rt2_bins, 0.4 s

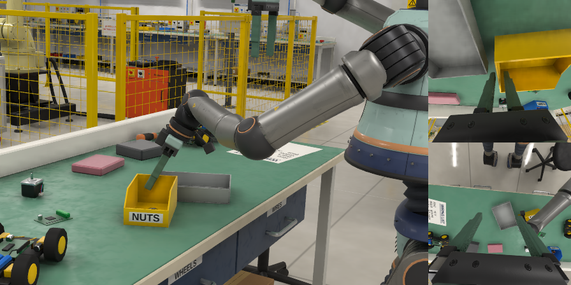R 410 -5 380, 0 0 -100, 0 100 0, 80. L 607 181 54, 42 19 -89, -42 91 0, 18. Camera -201 1404 487, 45 -87 -22, -88 -47 4

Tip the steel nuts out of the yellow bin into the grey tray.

0 128 128 128 128 128 128 0 130 129 120 128 128 128 198
